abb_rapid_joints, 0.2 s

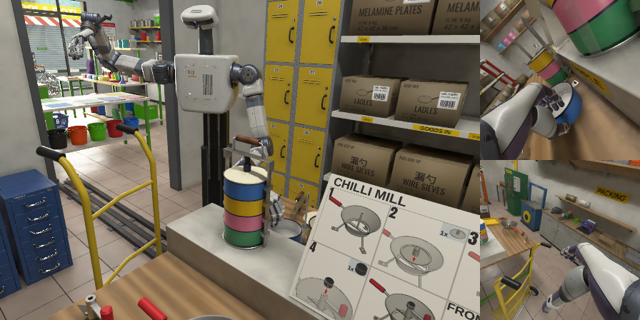R joints 71 107 -31 119 115 -70 31, 385 -384 587, 20 36 -91, 98 -4 20, 96, tips 15 -12 123, 21 106 124, 4 106 125, -13 107 122, -28 104 102. L joints 11 15 -5 86 -31 -70 65, 571 411 51, 15 22 -96, -55 -79 -27, 32, tips 15 -23 125, 21 -70 126, 4 -70 125, -13 -70 122, -28 -72 109. Torso joints 835. Base. Camera 1531 521 638, -92 -21 -34, -23 97 2
T_ROB_R: MoveAbsJ [71.5,106.5,-30.8,118.9,114.7,-69.7,30.9], vmax, fine, tool0;
T_ROB_R: g_MoveTo 96.0;
T_ROB_R: Set_thumb [15.0,-12.0,123.1];
T_ROB_R: Set_index [21.1,105.7,124.2];
T_ROB_R: Set_middle [4.0,106.2,125.3];
T_ROB_R: Set_ring [-12.5,106.7,121.6];
T_ROB_R: Set_little [-28.1,104.4,102.2];
T_ROB_L: MoveAbsJ [10.9,14.9,-5.0,86.3,-30.9,-70.1,65.4], vmax, fine, tool0;
T_ROB_L: g_MoveTo 31.8;
T_ROB_L: Set_thumb [14.7,-23.4,124.8];
T_ROB_L: Set_index [21.3,-70.1,125.6];
T_ROB_L: Set_middle [4.0,-70.3,125.4];
T_ROB_L: Set_ring [-12.7,-70.5,121.6];
T_ROB_L: Set_little [-27.5,-72.3,109.4];
Set_torso [835.4];
Set_base [0.0,0.0,0.0];

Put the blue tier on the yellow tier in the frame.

T_ROB_R: MoveAbsJ [71.5,106.6,-30.8,118.9,114.8,-69.7,30.9], vmax, fine, tool0;
T_ROB_R: Set_index [21.1,105.6,124.3];
T_ROB_R: Set_middle [3.9,106.2,125.3];
T_ROB_R: Set_ring [-12.6,106.7,121.6];
T_ROB_L: MoveAbsJ [10.7,14.4,-5.2,83.3,-32.0,-67.6,67.4], vmax, fine, tool0;
T_ROB_L: g_MoveTo 32.0;
T_ROB_L: Set_thumb [14.7,-23.5,124.8];
T_ROB_L: Set_middle [4.0,-70.5,125.5];
T_ROB_L: Set_ring [-12.1,-70.0,121.6];
T_ROB_L: Set_little [-27.2,-72.0,108.9];
